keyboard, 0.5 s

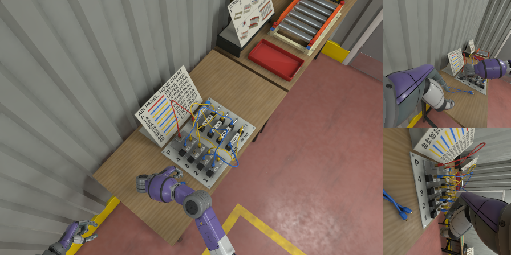R -92 1375 357, 68 69 -23, 32 0 95, 14, tips 15 26 124, 15 67 126, 6 44 74, -10 40 66. L -423 1169 94, 67 73 12, 18 0 -98, 13, tips 15 -27 125, 15 -67 126, 7 -44 74, -10 -40 66. Base. Camera 2370, -2 90 43, 100 2 0

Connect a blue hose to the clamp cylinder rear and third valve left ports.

R> d1 f96 w2 L> f7 x1
